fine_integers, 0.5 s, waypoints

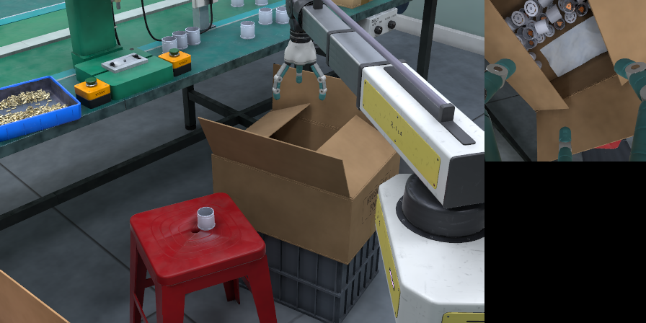R 270 -789 698, 0 -1 -100, 2 100 -1, 125, tips 0 -71 146, 61 35 147, -61 35 147. Camera 338 959 1513, 5 -86 -51, -100 -4 -2
26971,-78940,69812,306,31384,-133,12506,0,-7059,14638,6101,3521,14693,-6117,3516,14668

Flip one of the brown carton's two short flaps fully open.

26974,-78969,57027,305,31379,-138,12510,0,-7116,14706,6100,3527,14669,-6103,3526,14668
